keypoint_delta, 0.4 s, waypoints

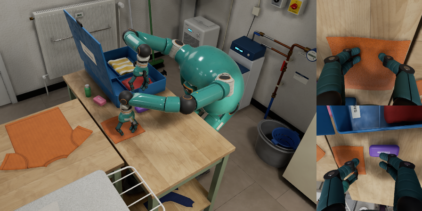R -76 966 1297, -15 99 -9, 83 17 53, 47, tips 0 -33 146, 12 32 147, -12 32 147. L -124 1106 1090, 0 100 0, -84 0 -54, 42, tips 0 30 145, 12 -29 146, -12 -28 147. Base. Camera 1925, 3 64 77, 100 -4 0

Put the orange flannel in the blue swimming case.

R500500500t500500500i500500500m500500500 L520503479497500496505500501t500500501i500499500m500499501 B500500500
